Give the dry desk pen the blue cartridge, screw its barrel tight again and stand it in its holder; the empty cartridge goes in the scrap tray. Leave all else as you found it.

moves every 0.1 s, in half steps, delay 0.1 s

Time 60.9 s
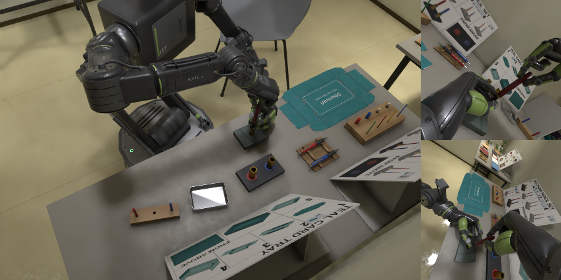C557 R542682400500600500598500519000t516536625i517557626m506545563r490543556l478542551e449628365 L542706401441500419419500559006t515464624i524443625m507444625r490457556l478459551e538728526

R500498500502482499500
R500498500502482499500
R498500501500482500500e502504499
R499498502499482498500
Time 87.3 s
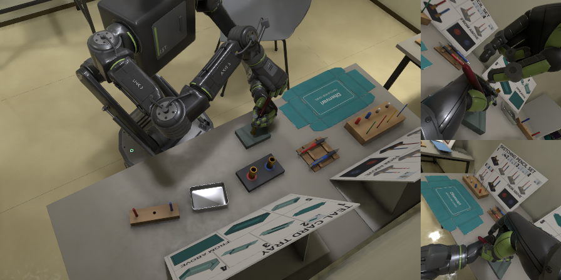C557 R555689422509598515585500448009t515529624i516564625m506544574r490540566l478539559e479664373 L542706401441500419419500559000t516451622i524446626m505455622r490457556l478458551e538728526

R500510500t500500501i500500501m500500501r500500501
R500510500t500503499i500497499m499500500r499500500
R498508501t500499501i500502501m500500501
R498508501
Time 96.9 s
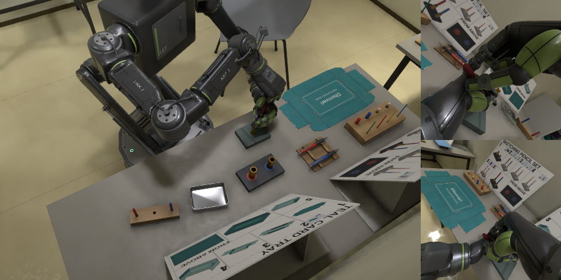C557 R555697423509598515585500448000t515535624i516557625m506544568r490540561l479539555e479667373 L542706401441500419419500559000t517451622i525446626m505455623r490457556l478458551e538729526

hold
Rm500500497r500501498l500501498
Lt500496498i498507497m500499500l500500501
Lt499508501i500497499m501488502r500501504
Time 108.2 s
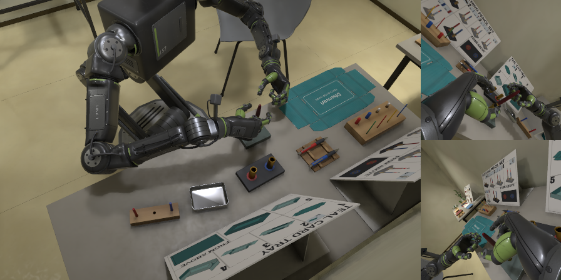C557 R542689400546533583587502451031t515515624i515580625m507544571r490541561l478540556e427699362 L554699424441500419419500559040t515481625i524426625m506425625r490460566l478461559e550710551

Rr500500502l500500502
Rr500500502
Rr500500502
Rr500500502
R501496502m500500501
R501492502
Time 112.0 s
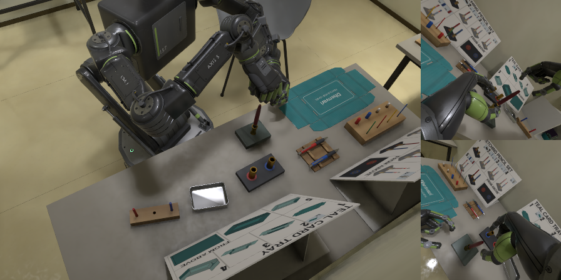C557 R543674401500600500581499441032t515514624i516580625m507544575r490541566l478539559e470652367 L554699424441500419419500559040t515481625i524426625m506425625r490460566l478461559e549710551

Ri499500500
Rt500499501i500501501m500500501
Rt500493501i502509501m499501513
Rt500484501i505516501m498512534
Rt500478499i506522498m499542546
Rt500481498i506515499m501555535
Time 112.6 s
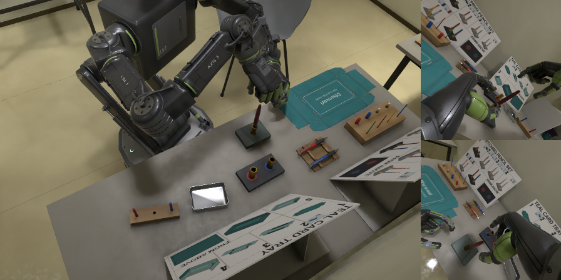C557 R543674401500600500581499441052t515503625i518592627m505548600r490541566l478539559e470652367 L554699424441500419419500559040t515481625i524426625m506425625r490460566l478461559e549710551

Rt500489498i504510498m502548516
Rm501526502
Rm500511500
Rt500501500i500499500m500500499
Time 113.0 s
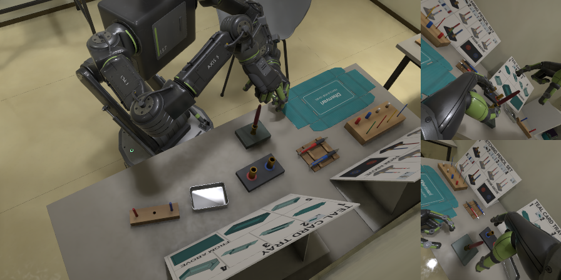C557 R543674401500600500581499441096t515488623i523606624m506604626r490541566l478539559e470652367 L554699424441500419419500559040t515481625i524426625m506425625r490460566l478461559e549710551

R496500501t500511501i500488501m500489500
R494504500t500514501i500487501
R494510500t500514500i500487500m500488500
R496512501t500512500i500489500m500488500
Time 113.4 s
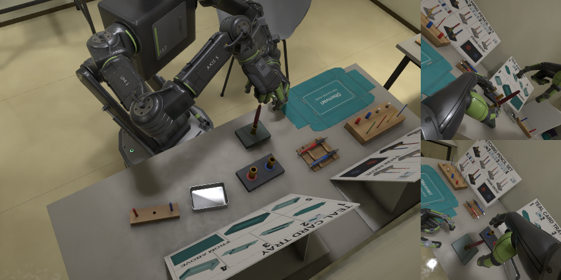C557 R543675401500600500581499441079t515500624i523593625m506595625r490541566l478539559e469653367 L554699424441500419419500559040t515481625i524426625m506425625r490460566l478461559e549710551

R498514501t500514500i500488500m500488500
R496518501t500514500i500488500m500488500
R496520501t500512500i500488500m500488500
R496520501t500510500i500488500m500488500
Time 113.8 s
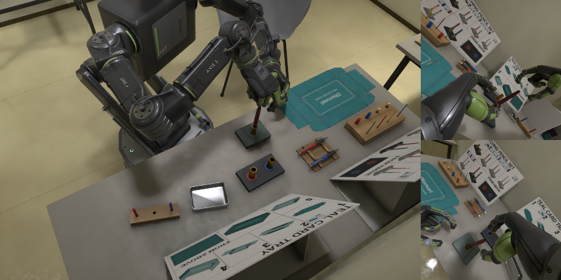C557 R543679401500600500581499441048t515516624i523579625m506580625r490541566l478539559e469655366 L554699424441500419419500559040t515481625i524426625m506425625r490460566l478461559e549710551

R496522501t500509500i500493500m500489500
R498522499t500502499i500498499m500498499
R498522499t500502500i500497500m500497500
R498522499i500498500m500498500
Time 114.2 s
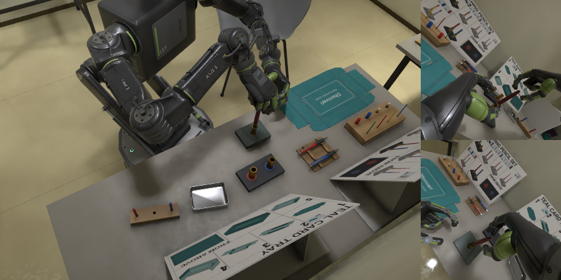C557 R542684401500600500581499441030t515524624i523570625m506570625r490541566l478539559e469658366 L554699424441500419419500559040t515481625i524426625m506425625r490460566l478461559e549710551

R498522501t500505499i500496500m500495499r500500498l501500498
R498520501t500501500i500499500m500499500r500499500l501500500
R498518501t500505499i500497499m500498499r500500499l500500499
R496518499502500501500t500500501i501500500m500500501r500500501l500500501
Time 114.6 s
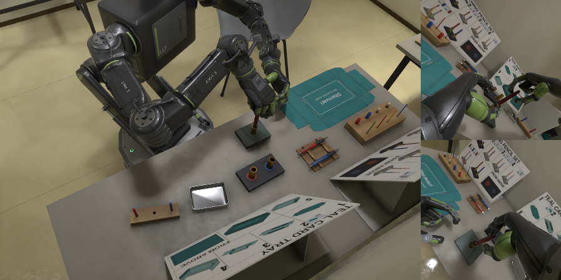C557 R542689401500600500581499441025t515527624i523567625m506566625r490540565l479539559e468661365 L554699424441500419419500559040t515481625i524426625m506425625r490460566l478461559e549710551

R496514499t500505499i500498499m500498499r500500499l500500499
R498510501t500498501i500501501m500502501r500500501l500500501
hold
R498500501
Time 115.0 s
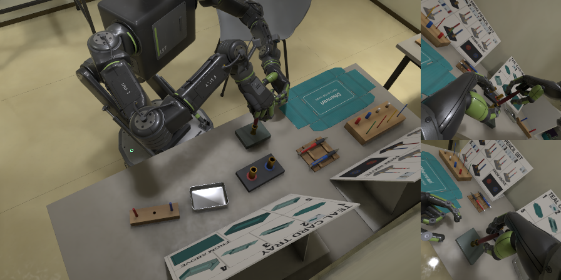C557 R542693401500600501581501441023t515529624i524566625m506566625r490540565l479539559e467663365 L554699424441500419419500559040t515481625i524426625m506425625r490460566l478461559e549710551

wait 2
Rt500506500i500494500m500494500
R499498498
R501498498t500506500i500494500m500494500
R499498498t500505500i500494500m500494500
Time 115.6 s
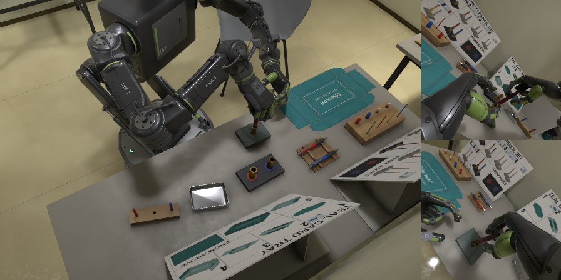C557 R542693401500600501581501441017t515531625i524563626m506563626r490540566l479539560e467663365 L554699424441500419419500559040t515481625i524426625m506425625r490460566l478461559e549710551

R498498499t500505500i500494500m500494500
Rt500505500i500493500m500494500
Rt500500499i500498499m500494499
Rt500500499m500494499
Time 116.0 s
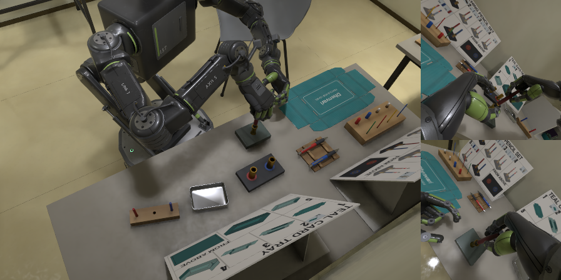C557 R542693401500600501581501441007t515535625i524558627m506556626r490540566l479539560e467663365 L554699424441500419419500559040t515481625i524426625m506425625r490460566l478461559e549710551

Rt500508498i499495499m500498499
Rt501513497i499494499m500499499r500500497l500500497
Rt500511498l501500497
Rm500498498r500500497
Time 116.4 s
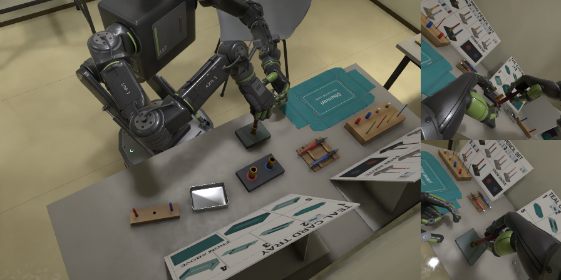C557 R542693401500600501581501441005t515535625i524556627m506555626r490540565l478539559e467663365 L554699424441500419419500559040t515481625i524426625m506425625r490460566l478461559e549710551

Rm500497498r500500497l501501498
Rt502508497l500500498
hold
Rr500501497l500500498
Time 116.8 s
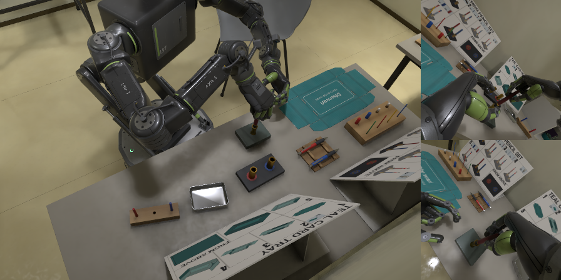C557 R542693401500600501581501441005t514536625i524556626m506556625r490540561l479540556e467663365 L554699424441500419419500559040t515481625i524426625m506425625r490460566l478461559e549710551

hold
Rt502510497i498494497m500496498
Rt502513496i498492497m499494497r500501498l500501499
Rt502514496l500501498
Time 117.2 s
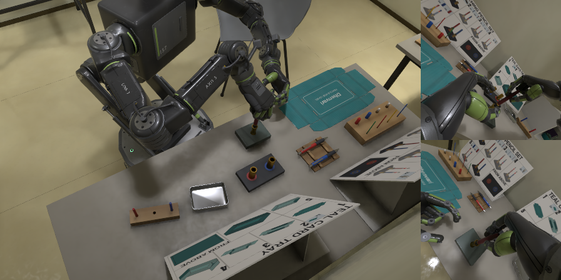C557 R542693401500600501581501441005t515536624i524556626m507555625r490541559l479540554e467663365 L554699424441500419419500559040t515481625i524426625m506425625r490460566l478461559e549710551

Rr500501498
Ri498491497m500495498l500501499
Rr500501499l500501499
hold
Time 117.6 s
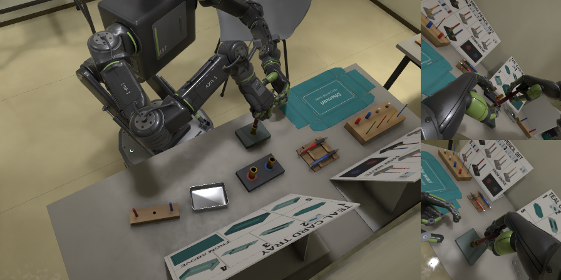C557 R542693401500600501581501441003t515537624i525557626m506554625r490542557l478541552e467663365 L554699424441500419419500559040t515481625i524426625m506425625r490460566l478461559e549710551

Rt503514495i497490496
Rt503518493i497488495m500493496
Rt503519493
hold
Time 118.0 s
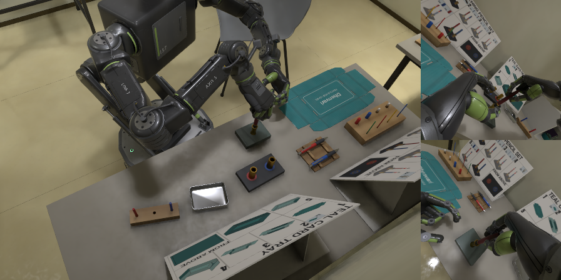C557 R542693401500600501581501441003t515537624i525556626m506554625r490543556l478542551e467663365 L554699424441500419419500559040t515481625i524426625m506425625r490460566l478461559e549710551

hold
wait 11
Rt505522491i496486494m499492496
Rt505525489i495484493m499490495
Rt505526489
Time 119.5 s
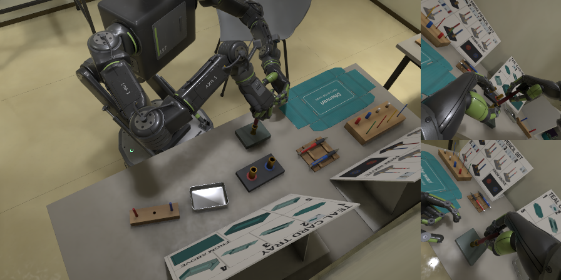C557 R542693401500600501581501441003t515537624i525556626m506554625r490543556l478542551e467663365 L554699424441500419419500559040t515481625i524426625m506425625r490460566l478461559e549710551

hold
Ri496483493
hold
hold
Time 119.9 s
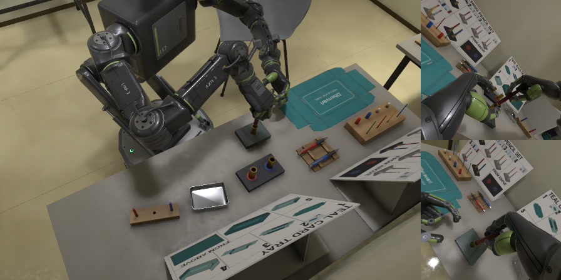C557 R542693401500600501581501441002t516538624i525556626m506554625r490543556l478542551e467663365 L554699424441500419419500559040t515481625i524426625m506425625r490460566l478461559e549710551

hold
Ri493482492m499494497
hold
hold
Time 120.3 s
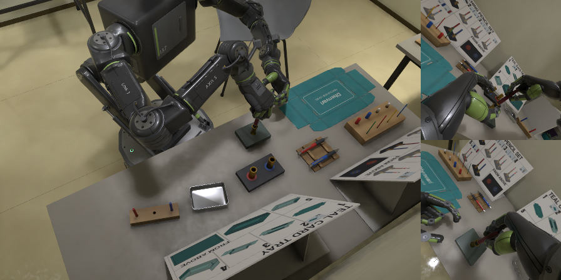C557 R543693401500600501581501441000t515539624i526556626m506551624r490543556l478542551e467663365 L554699424441500419419500559040t515481625i524426625m506425625r490460566l478461559e549710551

hold
Rt505516494i497485494m501500500r499501498l500501499
Rt504512496i498487495m501502501
Rr500501499
